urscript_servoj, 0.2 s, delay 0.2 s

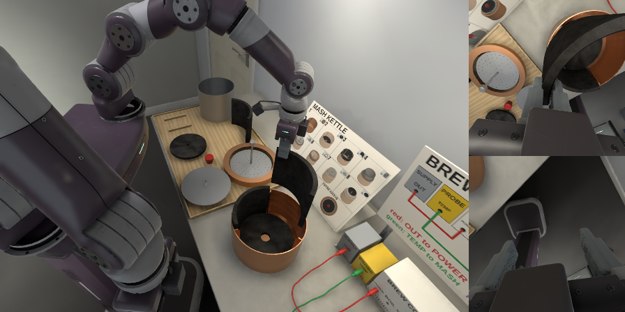R joints 20 3 18 125 0 33 -20, 323 -283 362, 0 0 -100, 0 -100 0, 94. L joints -6 39 16 73 0 52 -11, 542 139 320, -1 1 -100, -29 -96 -1, 15. Torso joints 927. Base. Camera 453 -404 819, -7 71 -70, 99 10 0
servoj([0.3427, 0.0607, 0.3140, 2.1886, -0.0029, 0.5776, -0.3405]) # right
rq_move(0) # right
servoj([-0.1033, 0.6836, 0.2766, 1.2819, -0.0077, 0.9047, -0.1895]) # left
rq_move(213) # left
set_torso([0.927])
set_base([0.000, 0.000, 0.0000])

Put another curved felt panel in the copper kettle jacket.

servoj([0.3442, 0.0609, 0.3140, 2.1885, -0.0010, 0.5781, -0.3434]) # right
servoj([-0.1192, 0.7110, 0.2742, 1.2583, -0.0005, 0.8962, -0.1781]) # left
rq_move(229) # left
set_base([0.000, 0.000, -0.0004])
